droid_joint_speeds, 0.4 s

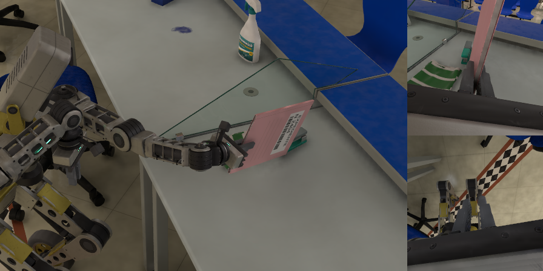R joints 141 39 -96 97 -45 110 -124, 331 -161 241, 0 1 -100, 16 -99 -1, 15. L joints 90 -18 5 18 -77 -88 -118, 684 232 181, 40 88 -28, 88 -44 -14, 7. Torso joints 134. Camera 1048 -1122 1346, -27 72 -63, 92 38 4

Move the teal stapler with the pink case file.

[0.00, 0.00, 0.00, 0.00, 0.00, 0.00, 0.00, 0.86, 0.00, 0.04, 0.03, 0.11, 0.02, -0.12, -0.11, 1.00, 0.000]
